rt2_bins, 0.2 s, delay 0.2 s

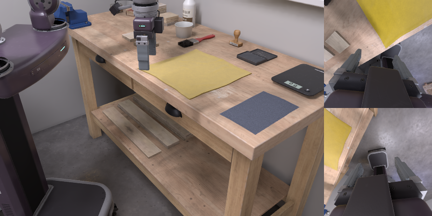R 484 -72 357, 0 0 -100, 0 -100 0, 94. L 405 309 328, 0 0 -100, 0 -100 0, 94. Camera 655 -856 703, -14 83 -54, 99 15 -2

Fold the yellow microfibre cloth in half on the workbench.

0 135 138 118 128 123 123 49 126 123 120 128 128 112 48
